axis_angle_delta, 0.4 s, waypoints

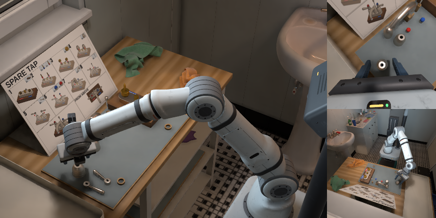R 641 264 84, 38 -28 -88, -59 -81 0, 63. Base. Camera -123 968 1215, 39 -63 -67, -84 -54 1

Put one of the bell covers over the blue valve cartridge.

position: -0.4 0.4 -5.0; rotation: 0.13 0.00 0.99 0.4
